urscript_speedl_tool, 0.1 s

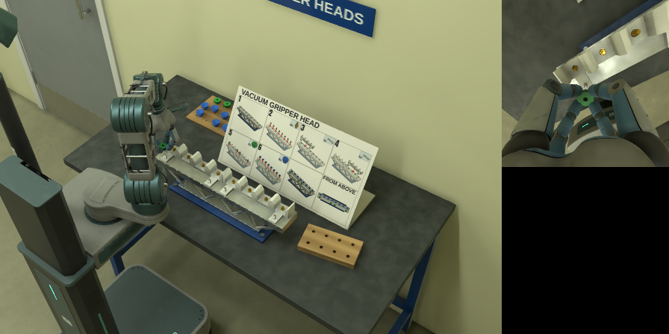R -345 1399 1489, 1 100 0, -38 0 -92, 22, tips 0 -20 157, 20 0 157, 0 21 157, -21 0 157. Base. Camera 1579, -2 71 70, 100 3 0

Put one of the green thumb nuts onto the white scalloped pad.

speedl(in_tool([0.003, -0.001, 0.050, 0.00, 0.00, 0.00]), a=5)
rq_move(243)
set_thumb([0.000, 0.000, 0.000])
set_index([0.000, 0.000, 0.000])
set_middle([0.000, 0.000, 0.000])
set_ring([0.000, 0.000, 0.000])
set_base([0.000, 0.000, 0.00])
